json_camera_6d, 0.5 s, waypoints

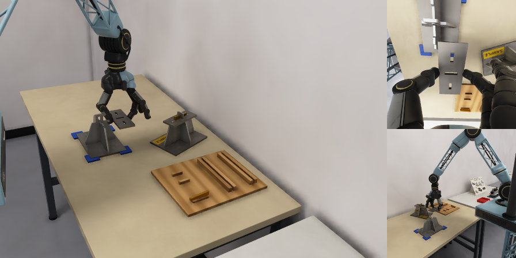R -266 -47 1378, -2 90 44, 86 -21 47, 51, tips 0 -39 175, 30 95 176, 0 35 178, -30 94 177. Camera 1614, 6 -88 -48
{"arm": {"position": [-0.266, -0.047, 1.378], "rotation": [-0.514, -0.393, 0.762, 0.857, -0.210, 0.470], "gripper": 0.051, "thumb": [0.000, -0.039, 0.175], "index": [0.030, 0.095, 0.176], "middle": [0.000, 0.035, 0.178], "ring": [-0.030, 0.094, 0.177]}}

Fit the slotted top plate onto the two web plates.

{"arm": {"position": [-0.352, -0.089, 1.429], "rotation": [-0.511, -0.382, 0.770, 0.859, -0.210, 0.467], "gripper": 0.037, "thumb": [0.000, -0.018, 0.170], "index": [0.030, 0.095, 0.176], "middle": [0.000, 0.005, 0.168], "ring": [-0.030, 0.095, 0.176]}}
